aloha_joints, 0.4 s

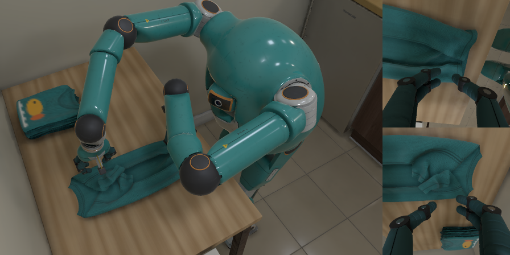R joints 128 23 -108 62 112 -83 58, 571 -21 917, 5 -27 -96, 100 1 5, 37, tips 0 -27 145, 12 26 146, -12 27 147. L joints 107 38 -78 128 -89 89 -61, 299 22 882, -1 8 -100, -99 -11 0, 20, tips 0 19 145, 12 -18 146, -12 -18 146. Torso joints 428. Base. Camera 611 640 1793, -32 -56 -76, -87 49 0
[1.863, 0.658, -1.364, 2.227, -1.562, 1.556, -1.061, 0.16, 0.000, 0.019, 0.145, 0.012, -0.018, 0.146, -0.012, -0.018, 0.146, 2.230, 0.399, -1.893, 1.074, 1.948, -1.451, 1.014, 0.29, 0.000, -0.027, 0.145, 0.012, 0.026, 0.146, -0.012, 0.027, 0.147, 0.428, 0.000, 0.000, 0.000]

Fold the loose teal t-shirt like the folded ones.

[1.846, 0.775, -1.334, 2.204, -1.535, 1.554, -1.024, 0.19, 0.000, 0.021, 0.145, 0.012, -0.020, 0.146, -0.012, -0.019, 0.146, 2.209, 0.454, -1.891, 1.070, 1.973, -1.449, 1.141, 0.26, 0.000, -0.024, 0.145, 0.012, 0.025, 0.146, -0.012, 0.025, 0.146, 0.428, 0.000, 0.000, 0.000]
